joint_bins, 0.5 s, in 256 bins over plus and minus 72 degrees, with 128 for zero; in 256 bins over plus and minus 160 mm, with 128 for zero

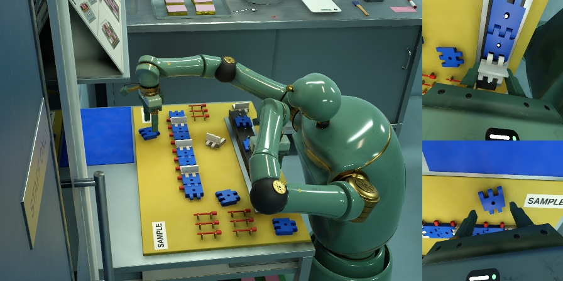R joints 135 33 -105 55 -114 123 -36, 687 -306 63, -1 2 -100, 26 -96 -2, 72. L joints 132 21 -69 125 -103 125 -24, 363 54 91, 0 -1 -100, -100 0 0, 55. Torso joints 107. Base. Camera 766 1327 1083, -15 -82 -56, -99 15 4

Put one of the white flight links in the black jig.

127 126 127 124 128 128 123 168 128 128 128 128 128 128 128 98 128 128 128 128
